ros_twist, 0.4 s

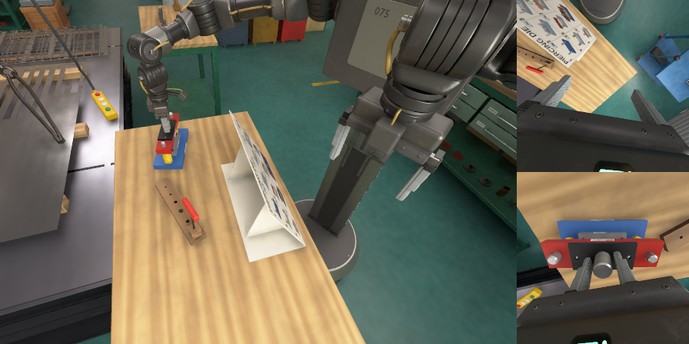R 475 -592 981, 0 0 -100, 52 86 0, 39. L 510 132 1336, 0 0 -100, 0 100 0, 110. Base. Camera 844 169 1635, -52 -40 -76, -67 74 6

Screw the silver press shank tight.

right_twist: {linear: {x: 0.000, y: 0.002, z: 0.000}, angular: {x: 0.00, y: 0.00, z: 1.86}}
right_gripper: {position: 0.039}
left_twist: {linear: {x: 0.000, y: 0.000, z: 0.000}, angular: {x: 0.00, y: 0.00, z: 0.00}}
left_gripper: {position: 0.110}
cmd_vel: {linear: {x: 0.000, y: 0.000}, angular: {z: 0.000}}
